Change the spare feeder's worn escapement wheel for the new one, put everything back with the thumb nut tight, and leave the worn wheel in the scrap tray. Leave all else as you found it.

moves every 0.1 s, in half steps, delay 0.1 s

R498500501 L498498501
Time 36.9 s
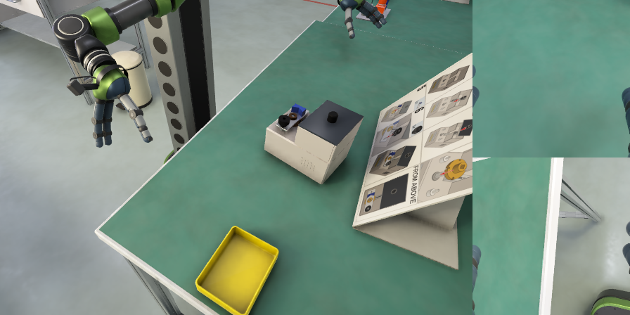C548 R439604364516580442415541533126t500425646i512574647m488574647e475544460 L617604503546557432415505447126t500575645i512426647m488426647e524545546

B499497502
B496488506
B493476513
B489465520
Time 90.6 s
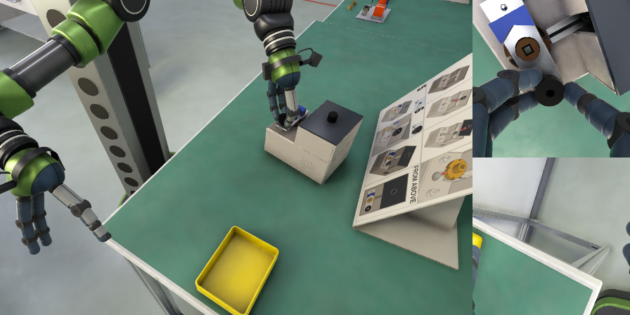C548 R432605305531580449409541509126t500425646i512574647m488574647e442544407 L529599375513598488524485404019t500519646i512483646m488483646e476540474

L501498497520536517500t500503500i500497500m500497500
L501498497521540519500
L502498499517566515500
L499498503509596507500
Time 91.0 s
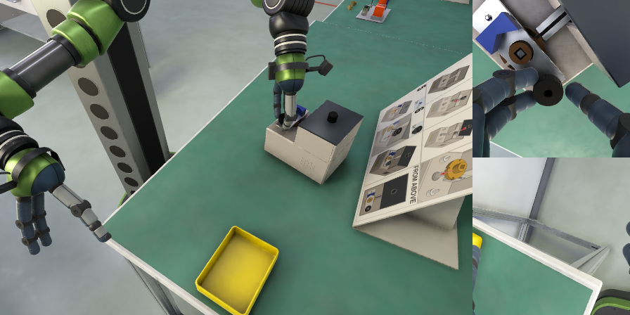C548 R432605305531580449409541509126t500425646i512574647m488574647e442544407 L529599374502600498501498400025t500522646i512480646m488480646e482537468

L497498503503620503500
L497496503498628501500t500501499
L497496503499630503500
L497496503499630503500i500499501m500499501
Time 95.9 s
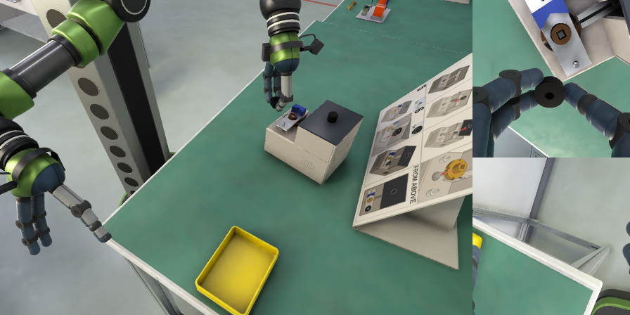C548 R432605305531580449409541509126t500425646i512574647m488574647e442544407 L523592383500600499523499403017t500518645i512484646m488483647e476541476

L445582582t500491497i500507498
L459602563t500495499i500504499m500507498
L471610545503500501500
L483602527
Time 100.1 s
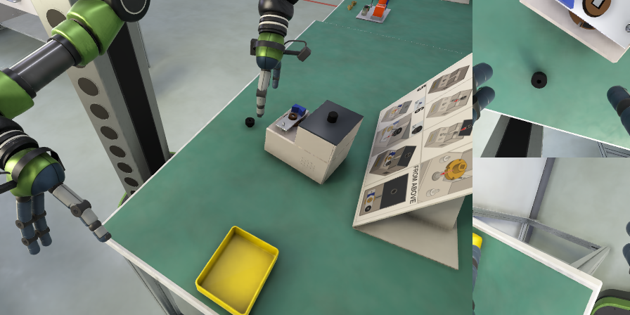C548 R432605305531580449409541509126t500425646i512574647m488574647e442544407 L521597393501600500468500405103t500561646i512440647m488440647e476542481

L558484456501544502500
L556494457501544502500
L545506464500540500500
L533514475500532500500
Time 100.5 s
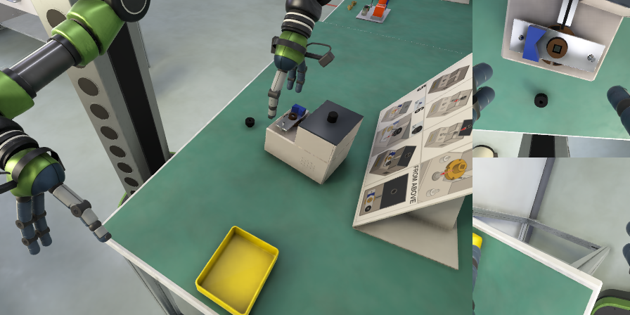C548 R432605305531580449409541509126t500425646i512574647m488574647e442544407 L531594386500600500444500417103t500561646i512440647m488440647e487536469

L516512487
L507504497500508500500
hold
L499498503
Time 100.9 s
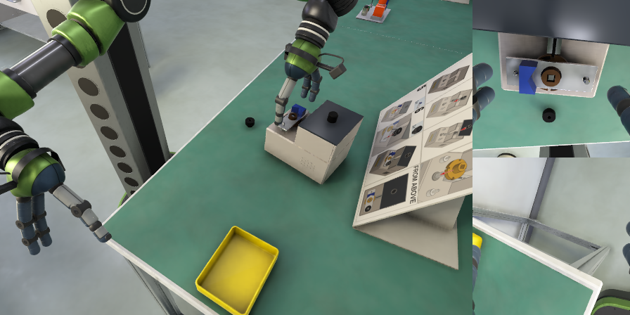C548 R432605305531580449409541509126t500425646i512574647m488574647e442544407 L535596382500600500433500426103t500561646i512440647m488440647e493531462

hold
L498500501
L498508501
L499518503
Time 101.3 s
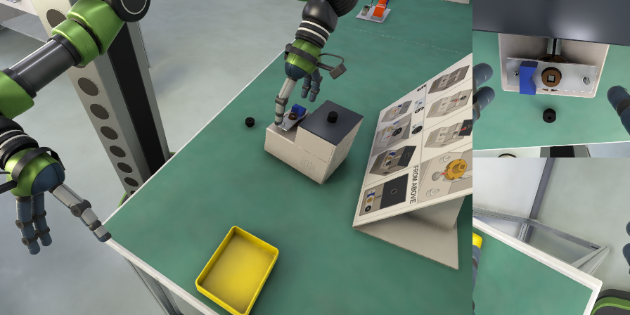C548 R432605305531580449409541509126t500425646i512574647m488574647e442544407 L535596382500600500433500426103t500561646i512440647m488440647e493531462

L499528503
L499532503
L499528503497500499500
L499524503
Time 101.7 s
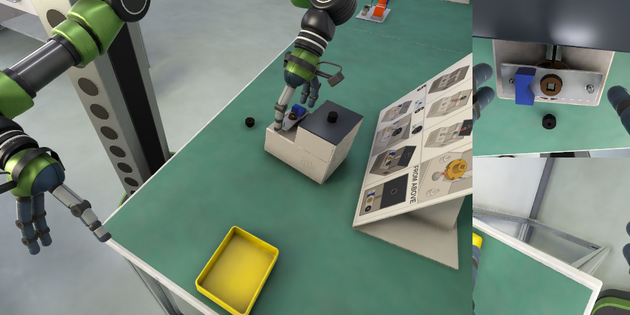C548 R432605305531580449409541509126t500425646i512574647m488574647e442544407 L535601382500600500433500426103t500561646i512440647m488440647e494530462

L499514503
hold
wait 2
Lt500492500i500507500m500508500
Lt500489500i500510500m500511500
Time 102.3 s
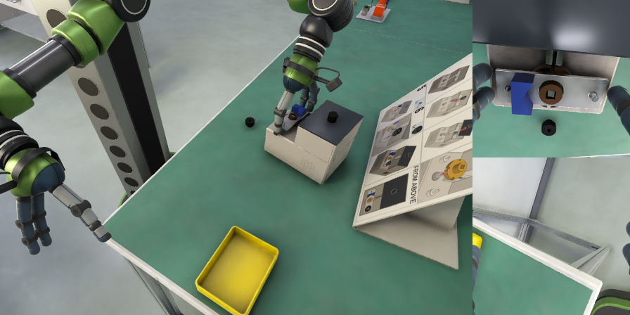C548 R432605305531580449409541509126t500425646i512574647m488574647e442544407 L535604382500600499433500426103t500561646i512440647m488440647e494530461

Lt500490500i500510500m500510500
Li500503500m500504500
Lt500482501i500511501m500513501
Lt500470498i500521500m500522500
Lt500470498i500522500m500523500
Lt500468497i500525499m500527499
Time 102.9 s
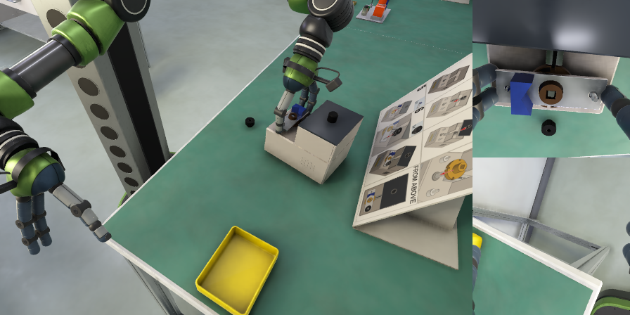C548 R432605305531580449409541509126t500425646i512574647m488574647e442544407 L535604382500600499433500426090t500553646i512446647m488446647e494530461

Lt500469497
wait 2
R499482503501498502500t500508500i500492500m500492500 L499488503
R503462501502494506500t500512500i500488500m500488500 L499476503
R519438499502490510500t500511500i500489500m500489500 L500466504499500498500
R540426496504486514500t500510499i500490499m500490499 L499462509497502497500
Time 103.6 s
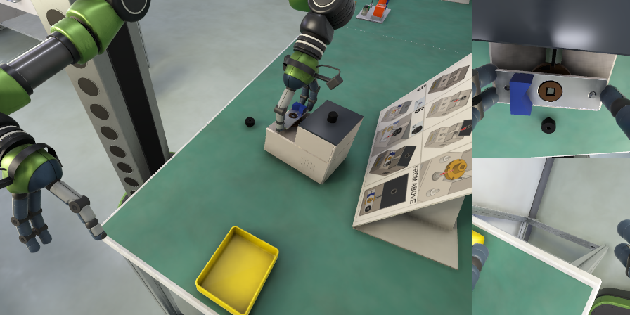C548 R433601305530581450408539508112t500435646i512564647m488564647e442544407 L535602382500600499433500426090t500553646i512446647m488446647e494530462

R571428494504482516500t500511500i500489500m500489500 L502464521489506489500
R600440495505480517500t500511500i500489500m500489500 L507466536480510483500
R622456501506478519500t500512500i500488500m500488500 L512472554474514474500
R630468510506476519500t500511500i500489500m500489500 L515476567473516472500
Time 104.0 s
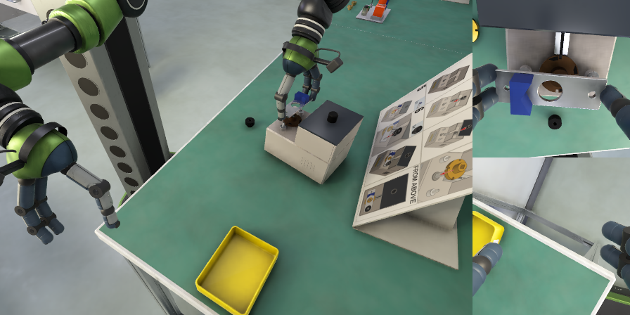C548 R446590303526586455404529499087t500447646i512551647m488551647e440544410 L536596385507599492430499428090t500553646i512446647m488446647e490534467

R634478520507476517500t500511500i500489500m500489500 L517482577476518469500
R635484526507476517500t500511500i500488500m500488500 L521488587480520467500
R634488535507476517500t500512500i500488500m500488500 L526492598484522468500
R631490543507476517500t500512500i500488500m500488500 L530494609489522468500
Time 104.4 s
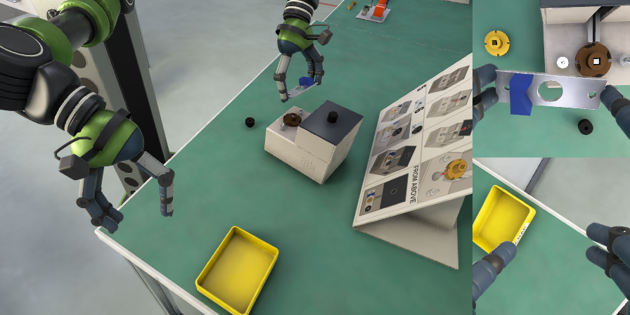C548 R468587307521590463402518487059t500461646i512537647m488537647e434544411 L540593398523594476423503437090t500553646i512446647m488446647e481541482

R628492552508474514500t500512500i500488500m500488500 L534498616495524467500
R625494560510474513500t500504499i500496499m500496499 L533502621499524466500
R620496569510474513500t500516495i500487497m500487497 L531506615499522468500
R614498576511474515500t500503500i500498500m500498500 L528510603498518470500
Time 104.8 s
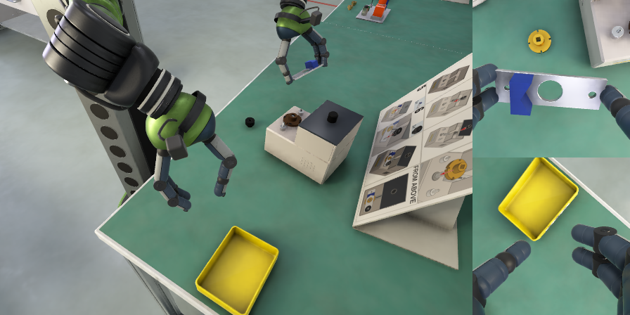C548 R490585315517594470404509474036t500473645i512526646m488526646e430544407 L546593417537587468416516448090t500553646i512446647m488446647e472545494

R609498584510474513500t500513496i500490498m500490498 L520514578498514475500
R603498591512474512500t500497502i500500501m500500501 L514516553499510481500
R597500598512474512500t500508498i500493498m500493498 L507512527499506487500
R591500603512474512500t500495502i500503501m500503501
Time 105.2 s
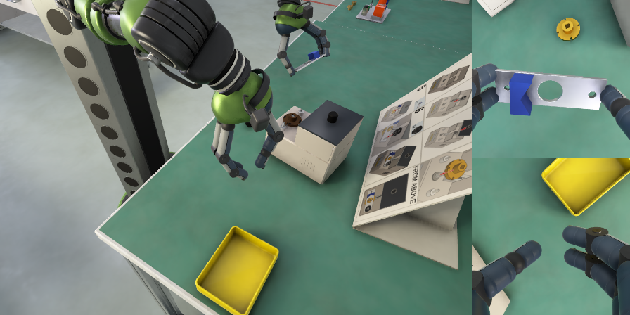C548 R509585330513597478408503460021t500481644i512519645m488519645e430545400 L550595430546581463415527455090t500553646i512446647m488446647e465545500

R584502608512474512500i500503501m500503501 L500502504
R576502614514474512500t500494502
R567504619514474512500
R561506624515472509500
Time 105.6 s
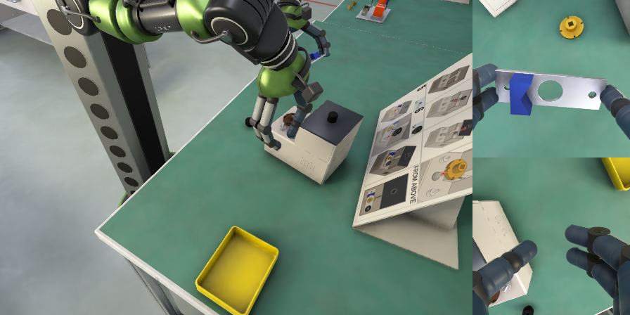C548 R524586348508599485415499447026t500478645i512521646m488521646e434545395 L551596431547580463415529455090t500553646i512446647m488446647e464545501

R552510628515472509500
R543514627515474509500
R532524619515476509500
R522536604514478507500
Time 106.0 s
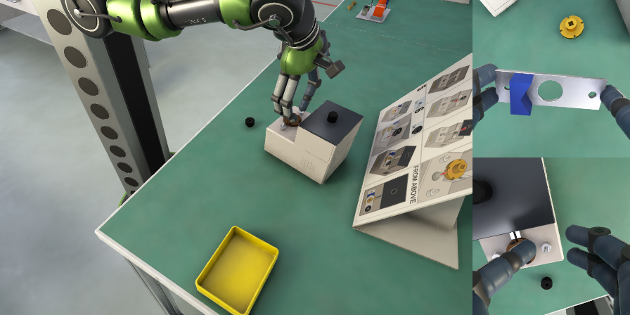C548 R533588370503600494425498434027t500478645i512521646m488521646e438545393 L551596431547580463415529455090t500553646i512446647m488446647e463545501

R512542569510482504500
R503542538508486503500
R499530513
hold
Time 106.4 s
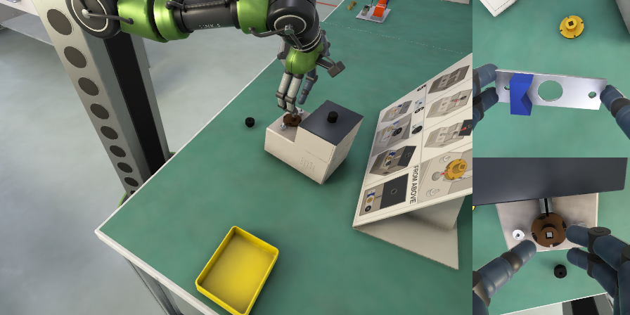C548 R535595381500600499432500426027t500478645i512521646m488521646e440545393 L551596431547580463415529455090t500553646i512446647m488446647e463545501

R498504501
hold
L498498501
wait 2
R496498502
L497498499
hold
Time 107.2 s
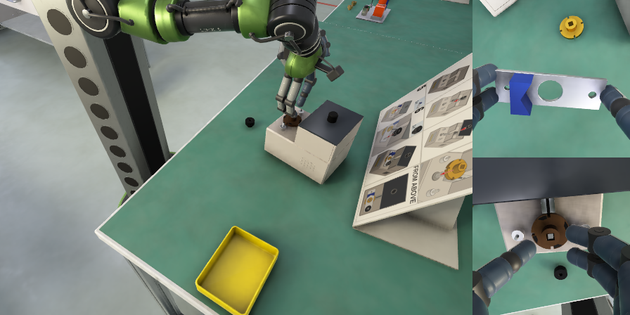C548 R535596382500600500433500426027t500478645i512521646m488521646e440545393 L551596431547580463415529455090t500553646i512446647m488446647e463545501

hold
R499498503
hold
hold
R499506503t500502500i500499500m500499500
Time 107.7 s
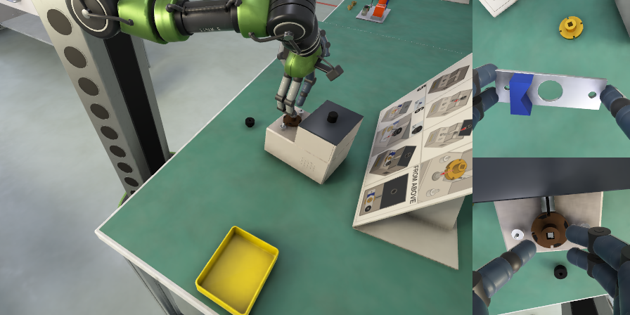C548 R535596382500600500433500426027t500478645i512521646m488521646e440545393 L551595431547580463415529455090t500553646i512446647m488446647e463545501

R502516504t500505498i500496499m500496499 L498498501
R500524506t500502500i500499500m500499500
R502526504t500505498i500496499m500496499
R499524503t500498501i500501501m500501501
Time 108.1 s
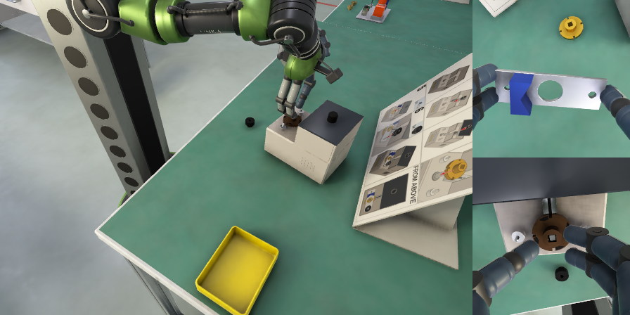C548 R535598382500600500433500426021t500481644i512519646m488519646e440545393 L551595431547580463415529455090t500553646i512446647m488446647e463545501

R498522501
hold
hold
R498500501
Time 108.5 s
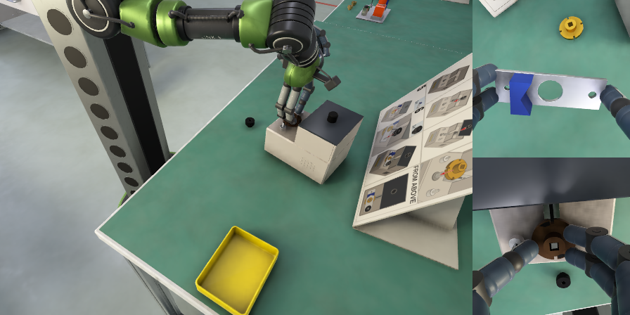C548 R536602383500600500433500426023t500479645i512520647m488520647e440545393 L551595431547580463415529455090t500553646i512446647m488446647e464545501

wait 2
Rt500505500i500495500m500495500
hold
Rt500505500i500495500m500494500
Rt500505500i500495500m500494500
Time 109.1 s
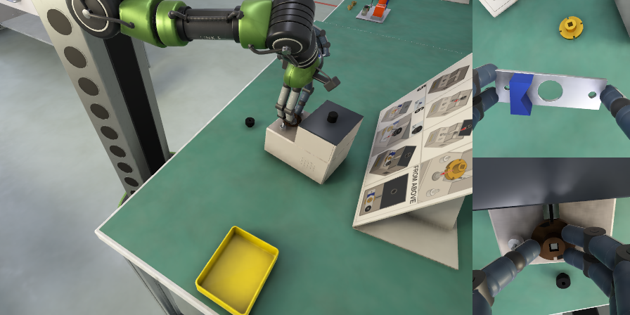C548 R536602383500600500433500426017t500482645i512517647m488517647e440545393 L551595431547580463415529455090t500553646i512446647m488446647e464545501

Rt500505500i500494500m500494500
Rt500502499i500498499m500498499
Rt500506497i500495497m500495497
Rt500510495i500493496m500493496
R498494501i500492497m500492497
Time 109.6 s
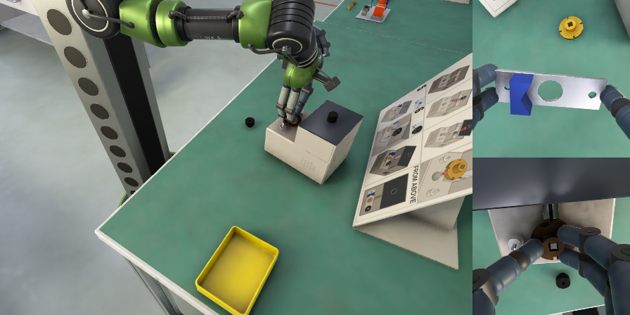C548 R535602382500600500433500426012t500485645i512514647m488514647e440545393 L551595431547580463415529455090t500553646i512446647m488446647e464545501

R498482501
R498468501
R498460501499500498500i500492497m500492497
R498452496497500493500
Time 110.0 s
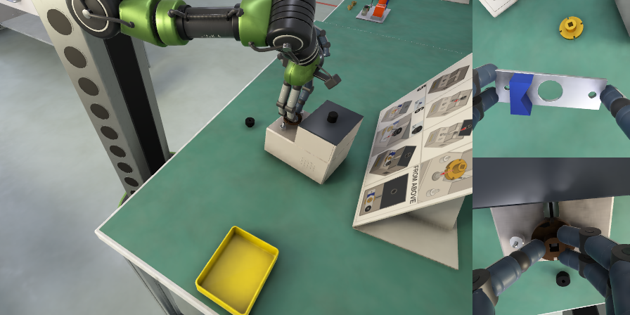C548 R536600383500600500433500426011t500486645i512514646m488513646e440545393 L551595431547580463415529455090t500553646i512446647m488446647e463545501

R499442492494502481500
R500432478489502470500
R502426462488504462500
R502428443487504458500
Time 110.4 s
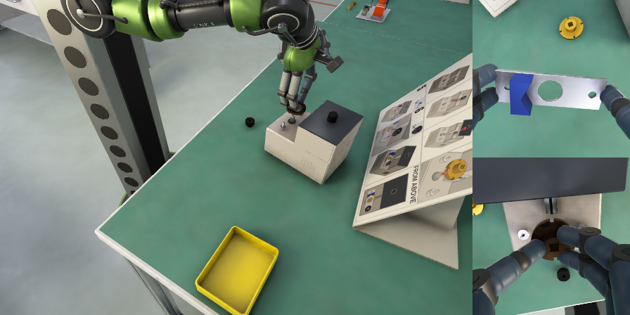C548 R536591381509600497432504426011t500486645i512514646m488513646e436545394 L551595431547580463415528455090t500553646i512446647m488446647e463545501

R502436421485506459500
R498446403483506459500
R496454387480508463500
R486464380481508469500
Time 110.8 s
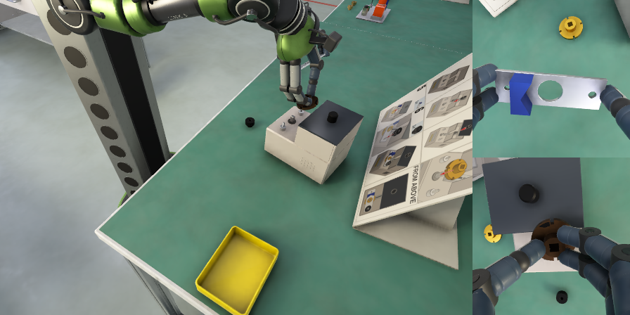C548 R537580369533594489433515428011t500486645i512514646m488513646e429545397 L551595431547580463415529455090t500553646i512446647m488446647e464545501

R480474374479508476500
R469484374480510483500
R460492374481510491500
R451500378484512498500
